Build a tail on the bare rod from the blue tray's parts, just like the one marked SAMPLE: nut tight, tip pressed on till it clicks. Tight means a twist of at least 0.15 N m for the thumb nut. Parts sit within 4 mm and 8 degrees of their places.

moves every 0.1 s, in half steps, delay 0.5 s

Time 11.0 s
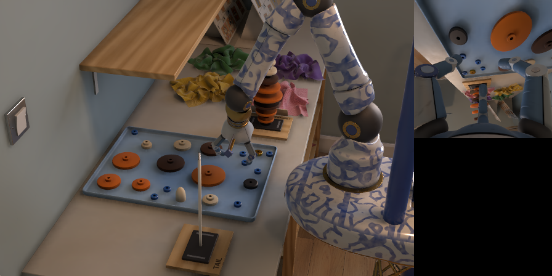C532 R515770657500593537435472571069t500451647i534519641m466519641e559642630

R518516492481526507500i503502501m497502501
R518516492481528507500
R518516492480526504500
R514514493483520504500
R508510497489514504500
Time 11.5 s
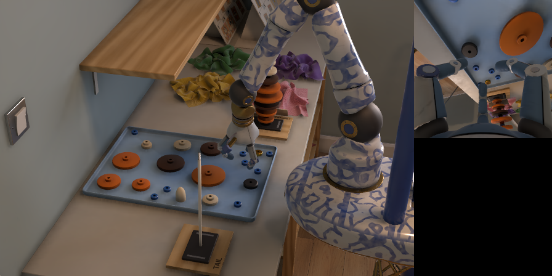C532 R520774654502598519456484588055t500461642i530517638m470517638e562642635

R504506498493508502500
hold
R500500500
hold
R500500500t500502498i498499497m502499497
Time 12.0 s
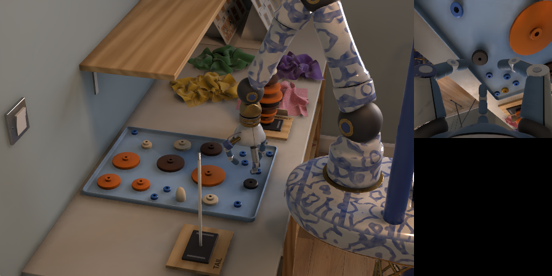C532 R525779651500600503478497598059t500462639i532519639m468519639e564643642

R500506500t500505497i497498499m503498499
R501516498t500511495i487493495m513493495
R503526500t500502498i499500500m501500500
R504534498t500505499i491495496m509495496
R504536498t500494501i505503499m495503499e470520513
R504534498t500499500i499499498m501499498e471520512
